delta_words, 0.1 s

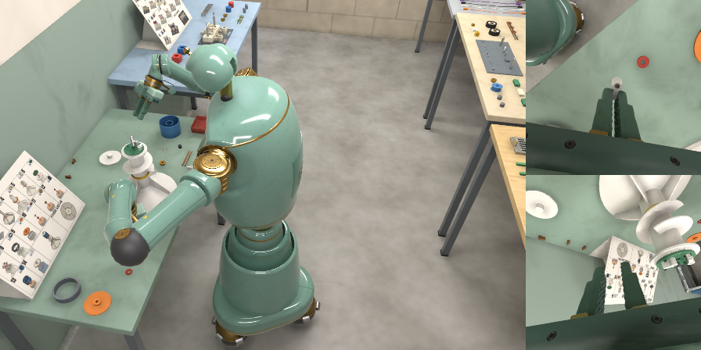R -468 982 1374, -46 76 -45, 70 0 -71, 20. L -420 1151 918, 0 100 0, -87 0 -50, 5. Base. Camera 1992, 0 69 73, 100 0 0

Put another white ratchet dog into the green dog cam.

R right 0 L left 2 up 12 away 12 cw 9 close 1 B500500500
